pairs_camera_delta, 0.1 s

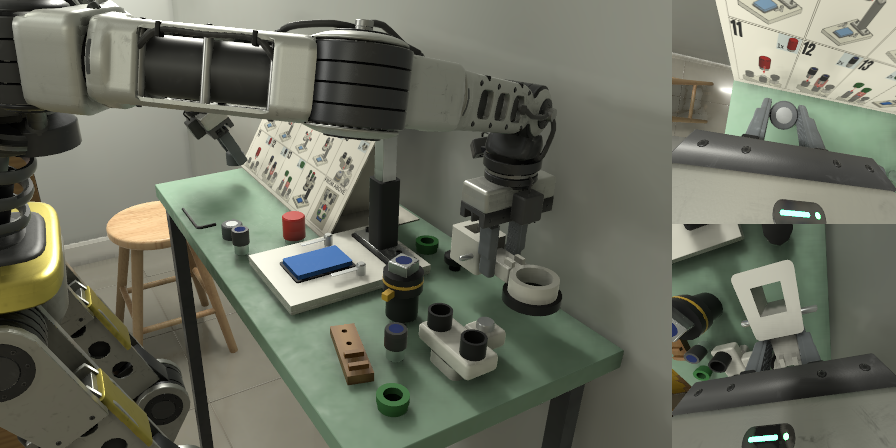R 217 51 815, 1 90 44, 89 -21 40, 32. L -199 -137 1230, 45 70 55, 46 35 -82, 35. Base. Camera 484, -1 -90 -44

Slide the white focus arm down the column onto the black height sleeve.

R: position x=-7 y=-26 z=-11 rotation rx=+0.1 ry=+3.9 rz=+1.9 grip=-10 | L: position x=+9 y=-8 z=-17 rotation rx=-6.2 ry=-2.8 rz=-1.4 grip=-10 | base forward=+0 left=+0 turn_left=+0.0
